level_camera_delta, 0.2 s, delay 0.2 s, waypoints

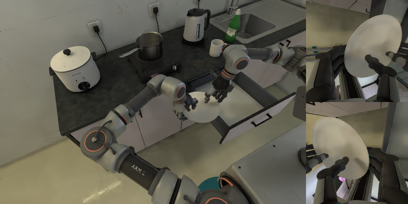R 242 682 519, -34 93 -17, 83 37 41, 41, tips 0 -30 145, 23 29 147, 0 29 147, -23 28 147. L 116 682 457, 34 93 17, 83 -38 41, 40, tips 0 30 145, 23 -28 146, 0 -28 147, -23 -28 147. Base. Camera 1605, -7 79 61, 100 9 0

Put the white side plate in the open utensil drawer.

R500499500501500500496t500499500i500500500m500496499r500500500 L500499500501500500497t500500500i500500500m500503498r500500500 B500474500
